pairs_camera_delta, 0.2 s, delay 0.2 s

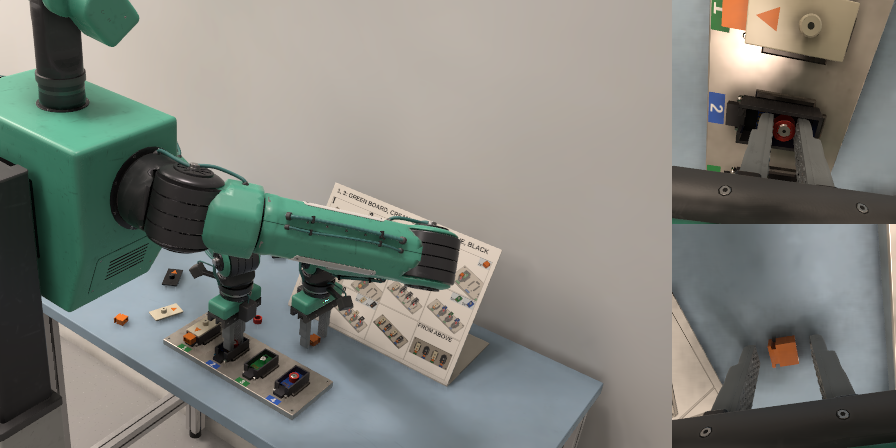R -48 242 1811, -8 86 50, -67 32 -67, 44. L -212 241 1741, -9 86 50, 59 -36 72, 19. Base. Camera 1126, 8 -87 -49

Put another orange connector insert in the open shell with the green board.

R: position x=+0 y=+0 z=+0 grip=-40 | L: position x=+1 y=+1 z=+1 grip=-1 | base forward=+0 left=+0 turn_left=+0.0
